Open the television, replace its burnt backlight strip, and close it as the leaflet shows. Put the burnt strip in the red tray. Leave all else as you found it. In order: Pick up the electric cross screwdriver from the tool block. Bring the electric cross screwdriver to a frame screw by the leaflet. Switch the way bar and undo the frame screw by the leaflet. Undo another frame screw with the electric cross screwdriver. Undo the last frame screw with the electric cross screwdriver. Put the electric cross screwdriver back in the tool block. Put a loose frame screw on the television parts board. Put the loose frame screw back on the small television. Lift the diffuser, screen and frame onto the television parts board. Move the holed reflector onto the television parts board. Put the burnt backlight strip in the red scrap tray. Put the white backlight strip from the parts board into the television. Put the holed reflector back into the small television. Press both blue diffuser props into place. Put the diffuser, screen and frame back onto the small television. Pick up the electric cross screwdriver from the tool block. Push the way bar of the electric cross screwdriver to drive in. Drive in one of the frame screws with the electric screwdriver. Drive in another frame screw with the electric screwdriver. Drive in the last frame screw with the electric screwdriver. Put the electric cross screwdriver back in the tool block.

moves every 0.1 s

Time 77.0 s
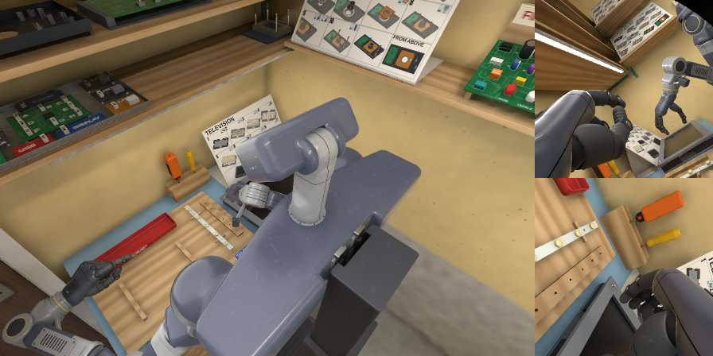C546 R476716420519592534419495558065t515507624i521586625m504587625r488587622l472589609e551713398 L393694342557554562463584461000t533422595i528391622m505460564r490463559l478462555e422692276

R537513481494519499500e514506473
R530514484495514499500e518498500
R527517487497509499500
R526524488498505498500
R523524490
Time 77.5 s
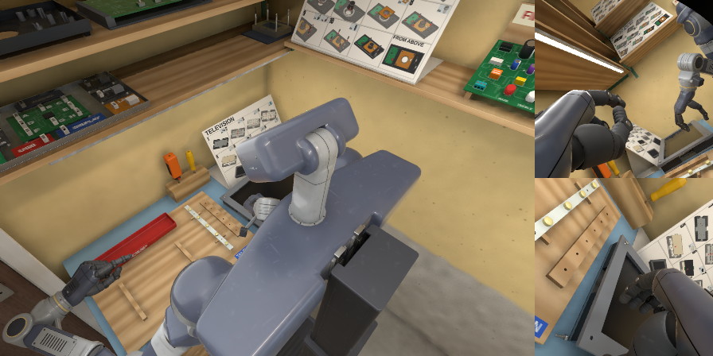C546 R491725412525594524432499573065t515507624i521586625m504587625r488587622l472589609e563710400 L393694342557554561463584460000t533422595i528391622m505460564r490463559l478462555e422692276

R517518492
R510511495
R505505497
hold
hold
hold
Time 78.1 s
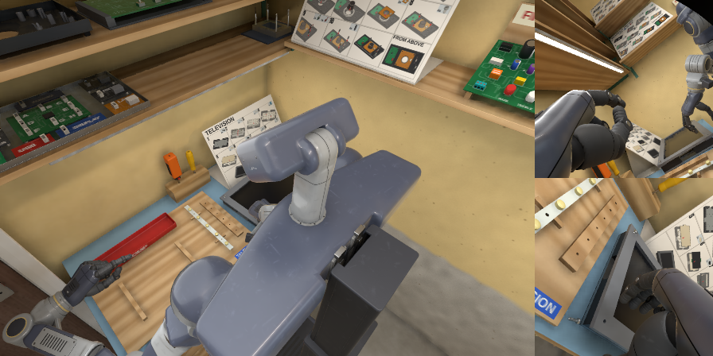C546 R494729410525594523432500573065t515507624i521586625m504587625r488587622l472589609e569706405 L393694342557554561463584460000t533422595i528391622m505460564r490463559l478462555e422692276

hold
hold
R500500500
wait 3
Ri500501500m500499500
Rt500496501i499506501m500487496r500493499l500499500
Rt500489501i497513500m500466479r500472490l503481501
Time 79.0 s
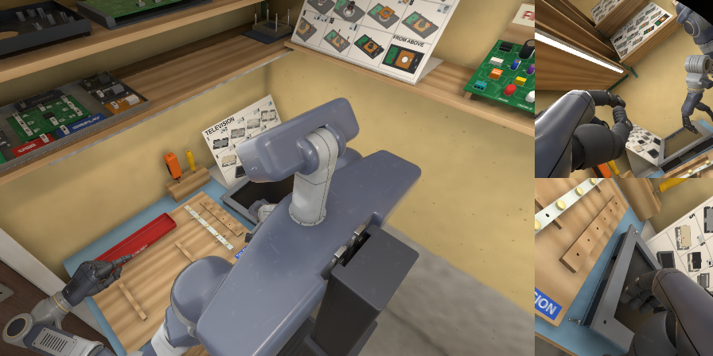C546 R494729410525594523432500573065t515506624i521588626m504584625r488586621l472589609e568706405 L393694342557554561463584460000t533422595i528391622m505460564r490463559l478462555e422692276

Rt500484499i495514499m501461461r502455466l506460489
Rt500486498i495513497m502472459r502462450l506453465
Rr502482456l503471453
Ri499504499r501497477l501491463
Rm500499494l500501484
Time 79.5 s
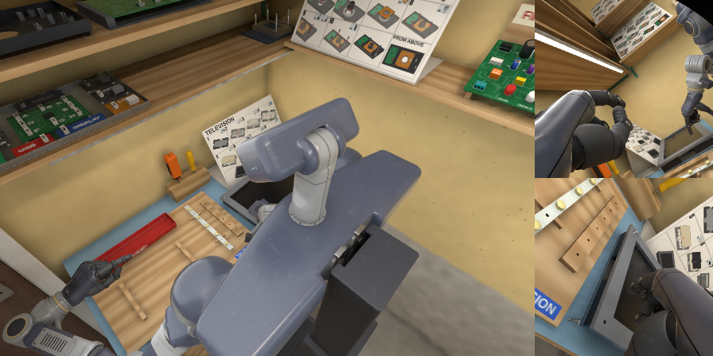C546 R494729410525594524432500573071t515488623i515606623m506543579r490540568l478539565e568706405 L393694342557554561463584460000t533422595i528391622m505460564r490463559l478462555e422692276

Rm500500495r500500498l501500495
Rl501500498
R500501498502498499500t500513502i500492502
R498504496505495497500t500516500i500488502l500500499
R497507493507493495500t500515498i500489501
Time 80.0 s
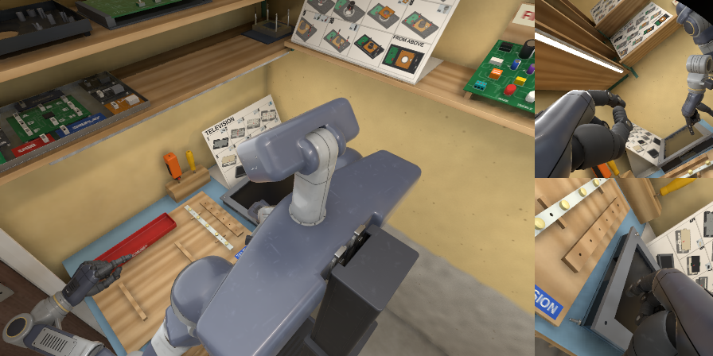C546 R493730410526592528429499571058t515498625i515598626m506543574r490540566l479539560e567706406 L393694342557554561463584460000t533422595i528391622m505460564r490463559l478462555e422692276

R496508492509492493500t500510493i500488495
R495507492509492493500t501511486i500489490
R495507491509492494500t501510485i501487482
R496508490509491494500t501511489i501490487
R496508491509491493500t501512494i501490492
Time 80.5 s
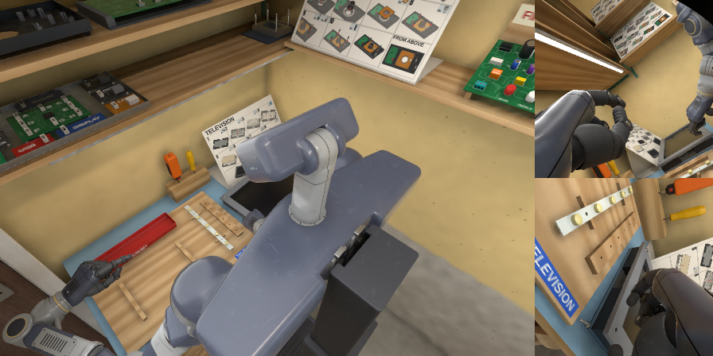C546 R490734406532582547419498558030t516516608i516578609m506543574r490540566l478539560e560707407 L393694342557554561463584460000t533422595i528391622m505460564r490463559l478462555e422692276

R496508492509492493500i501490498
R496509493508492494500t501510500i501488500
R498512496507493495500i500495500e496501500
R501515502506494496500i500495500e501498504
R504517507t500498500
